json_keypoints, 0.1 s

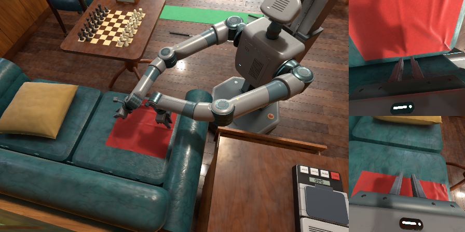R 912 -295 520, 46 -46 -76, -71 -70 0, 29. L 662 -41 522, -15 15 -98, -71 -71 0, 26. Camera 885 471 1604, -22 -44 -87, -85 52 -5
{"right": {"points": [856.9, -240.5, 611.5, 929.1, -278.1, 520.0, 894.0, -312.8, 519.9]}, "left": {"points": [679.6, -58.2, 639.5, 645.8, -56.7, 522.1, 678.1, -24.5, 522.1]}}

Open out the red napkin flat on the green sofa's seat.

{"right": {"points": [855.3, -242.3, 575.8, 927.5, -279.9, 484.3, 892.4, -314.6, 484.2]}, "left": {"points": [674.2, -57.7, 600.4, 640.4, -56.1, 483.0, 672.7, -24.0, 483.0]}}
